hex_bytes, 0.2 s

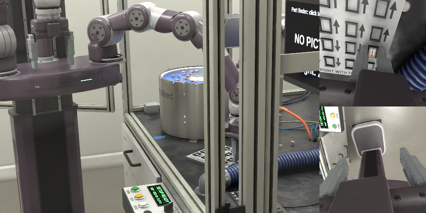R -312 271 1485, 0 100 0, -88 0 -48, 94. L 242 644 1650, 1 100 -1, 68 -1 -73, 19. Base. Camera 673, -1 27 96, 100 4 0

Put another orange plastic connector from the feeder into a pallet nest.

8008008008008008000008027FA7FA800800800B69800800800
